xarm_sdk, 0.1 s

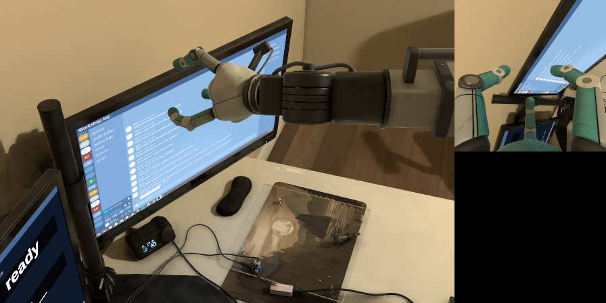R 777 75 446, 90 -31 -31, -28 14 -95, 75, tips 0 -46 147, 40 23 146, -39 22 146. Camera 413 788 943, 30 -72 -62, -93 -36 -4
arm.set_servo_cartesian([777.5, 74.8, 446.2, -108.1, 2.5, -109.6])
arm.set_gripper_position(450)
arm.move_thumb(0.0, -45.8, 146.8)
arm.move_index(39.9, 23.1, 146.2)
arm.move_middle(-39.0, 22.3, 146.1)

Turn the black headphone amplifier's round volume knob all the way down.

arm.set_servo_cartesian([777.4, 74.7, 444.2, -108.2, 2.5, -109.6])
arm.set_gripper_position(451)
arm.move_index(39.1, 22.6, 147.0)
arm.move_middle(-38.5, 22.1, 145.7)
